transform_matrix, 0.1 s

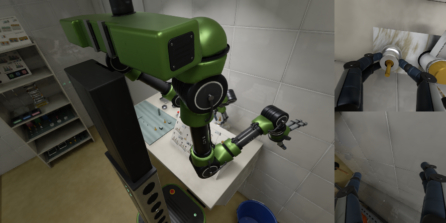R 539 -437 294, 78 -37 -50, 51 -9 86, 126, tips 0 -75 146, 12 74 147, -12 74 147. L 597 -11 110, 0 -10 -100, -1 100 -10, 34, tips 0 25 145, 12 -25 146, -12 -25 146. Base. Camera -224 -471 939, 48 63 -61, 73 -67 -12
right matrix: 0.361 0.510 0.781 0.539 0.925 -0.089 -0.369 -0.437 -0.119 0.855 -0.504 0.294; gripper: 0.126; thumb: 0.000 -0.075 0.146; index: 0.012 0.074 0.147; middle: -0.012 0.074 0.147
left matrix: -1.000 -0.008 0.000 0.597 -0.008 0.995 -0.096 -0.011 0.001 -0.096 -0.995 0.110; gripper: 0.034; thumb: 0.000 0.025 0.145; index: 0.012 -0.025 0.146; middle: -0.012 -0.025 0.146
base: 0.000 0.000 0.000

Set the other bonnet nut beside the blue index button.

right matrix: 0.361 0.511 0.781 0.539 0.925 -0.089 -0.369 -0.437 -0.119 0.855 -0.505 0.294
left matrix: -0.838 0.543 -0.046 0.597 0.545 0.835 -0.079 -0.011 -0.005 -0.091 -0.996 0.113; gripper: 0.019; thumb: 0.000 0.009 0.140; index: 0.012 -0.013 0.143; middle: -0.012 -0.013 0.143
